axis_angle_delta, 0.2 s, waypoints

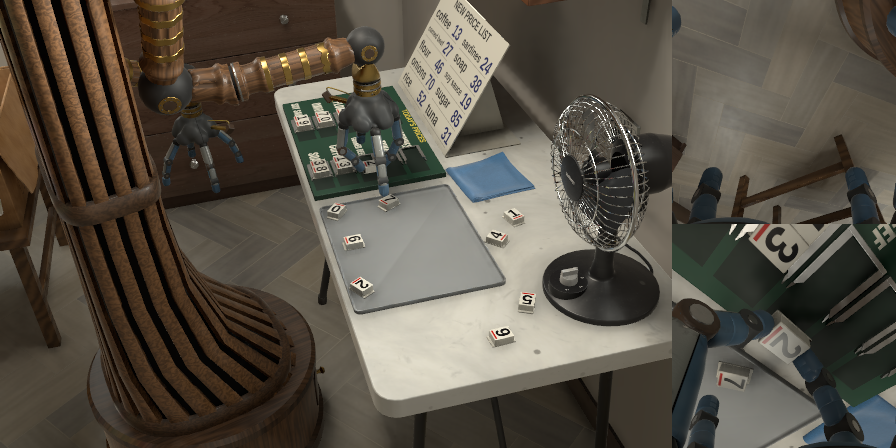R 455 -152 797, 0 0 -100, 97 -26 0, 30, tips 0 -25 178, 116 0 177, 0 24 178, -115 0 177. L 198 419 567, 0 0 -100, 0 -100 0, 195, tips 0 110 179, 110 0 179, 0 -110 179, -110 0 179. Base. Camera -242 -1572 1774, 31 75 -58, 90 -44 -8

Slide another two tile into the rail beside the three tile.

right position: 0.3 1.1 -0.9; rotation: 0.49 -0.35 0.80 0.8; gripper: 1.5; thumb: 0.0 1.3 -0.7; index: 0.1 0.0 0.0; middle: 0.0 -1.9 -1.0; ring: 0.0 0.0 0.0
left position: 0.0 0.0 0.0; rotation: 0.76 -0.65 0.05 0.1
base: 0.0 0.0 0.0
